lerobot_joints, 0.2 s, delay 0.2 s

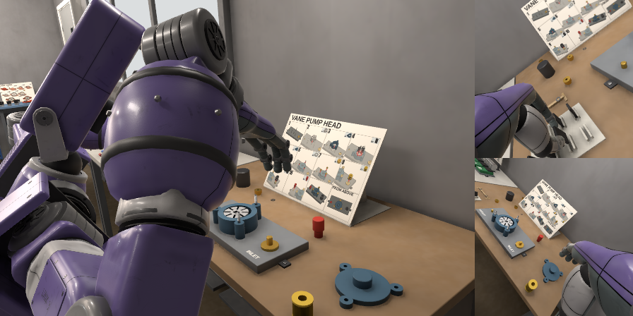R joints 151 85 -61 122 -66 101 -158, 331 -300 324, 0 -1 -100, 91 42 -1, 96, tips 16 -32 111, 21 125 112, 4 125 113, -13 126 109. L joints 78 108 -54 122 80 -45 29, 422 433 83, 0 0 -100, -100 -6 0, 6, tips 15 -31 124, 16 -60 125, 7 -44 69, -10 -40 61. Torso joints 355. Base. Camera 104 -717 517, 44 85 -30, 87 -48 -7
{"right_j1.pos": 150.9, "right_j2.pos": 85.5, "right_j3.pos": -61.1, "right_j4.pos": 122.2, "right_j5.pos": -65.8, "right_j6.pos": 101.1, "right_j7.pos": -158.4, "right_grip.pos": 100, "right_thumb_x.pos": 15.5, "right_thumb_y.pos": -32.0, "right_thumb_z.pos": 111.2, "right_index_x.pos": 21.2, "right_index_y.pos": 125.0, "right_index_z.pos": 111.8, "right_middle_x.pos": 3.6, "right_middle_y.pos": 125.0, "right_middle_z.pos": 112.6, "right_ring_x.pos": -12.7, "right_ring_y.pos": 126.0, "right_ring_z.pos": 108.6, "left_j1.pos": 77.8, "left_j2.pos": 107.9, "left_j3.pos": -53.5, "left_j4.pos": 121.6, "left_j5.pos": 80.0, "left_j6.pos": -44.8, "left_j7.pos": 29.2, "left_grip.pos": 6, "left_thumb_x.pos": 15.5, "left_thumb_y.pos": -30.8, "left_thumb_z.pos": 123.9, "left_index_x.pos": 15.7, "left_index_y.pos": -59.8, "left_index_z.pos": 124.8, "left_middle_x.pos": 6.6, "left_middle_y.pos": -43.9, "left_middle_z.pos": 69.4, "left_ring_x.pos": -9.9, "left_ring_y.pos": -40.1, "left_ring_z.pos": 61.4, "t1.pos": 354.9, "forward.pos": 0.0, "left.pos": 0.0, "turn_left.pos": 0.0}

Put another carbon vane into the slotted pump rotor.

{"right_j1.pos": 150.8, "right_j2.pos": 85.5, "right_j3.pos": -61.1, "right_j4.pos": 122.2, "right_j5.pos": -65.8, "right_j6.pos": 101.1, "right_j7.pos": -158.4, "right_grip.pos": 100, "right_thumb_x.pos": 15.5, "right_thumb_y.pos": -31.9, "right_thumb_z.pos": 111.2, "right_index_x.pos": 21.2, "right_index_y.pos": 125.4, "right_index_z.pos": 111.0, "right_middle_x.pos": 3.6, "right_middle_y.pos": 125.9, "right_middle_z.pos": 113.0, "right_ring_x.pos": -12.7, "right_ring_y.pos": 126.0, "right_ring_z.pos": 108.5, "left_j1.pos": 79.0, "left_j2.pos": 97.8, "left_j3.pos": -38.8, "left_j4.pos": 122.7, "left_j5.pos": 84.6, "left_j6.pos": -60.3, "left_j7.pos": 24.5, "left_grip.pos": 0, "left_thumb_x.pos": 17.0, "left_thumb_y.pos": -43.5, "left_thumb_z.pos": 120.3, "left_index_x.pos": 17.6, "left_index_y.pos": -47.4, "left_index_z.pos": 120.6, "left_middle_x.pos": 6.7, "left_middle_y.pos": -43.9, "left_middle_z.pos": 65.1, "left_ring_x.pos": -9.9, "left_ring_y.pos": -40.6, "left_ring_z.pos": 58.1, "t1.pos": 354.9, "forward.pos": 0.0, "left.pos": 0.0, "turn_left.pos": 0.0}
